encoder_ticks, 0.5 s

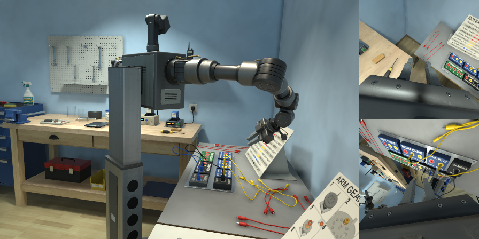R joints 95 82 -121 100 -54 44 -40, 350 -427 215, -11 74 -66, -52 -61 -60, 22. L joints 124 81 -105 137 -61 -7 -57, 474 366 425, 64 -29 -71, -42 -91 0, 32. Torso joints 875. Base. Camera -670 -1163 513, 61 78 -16, 79 -61 3
3133,2976,670,3188,1429,2549,1595,22,3463,2969,858,3608,1349,1972,1402,32,875,0,0,2048

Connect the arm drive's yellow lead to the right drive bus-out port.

3073,2990,659,3201,1581,2533,980,22,3463,2969,858,3608,1349,1972,1402,32,875,0,0,2048
